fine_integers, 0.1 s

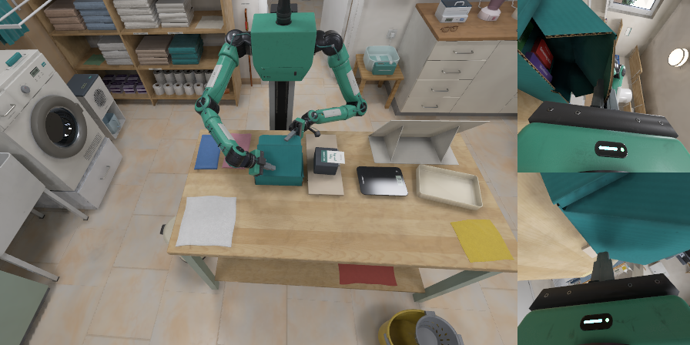R 707 -33 1008, -21 74 -64, -95 0 31, 0. L 565 33 1048, 82 -57 7, -8 0 100, 2. Base. Camera 1433 0 1988, -58 -8 -81, -7 100 -5
70707,-3314,100801,-16766,19294,10853,0,56463,3253,104804,13949,6833,8019,237,0,0,0

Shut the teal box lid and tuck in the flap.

70481,-2868,100253,-16729,19291,10813,0,56567,3386,104563,13991,6872,8004,0,0,8,-1
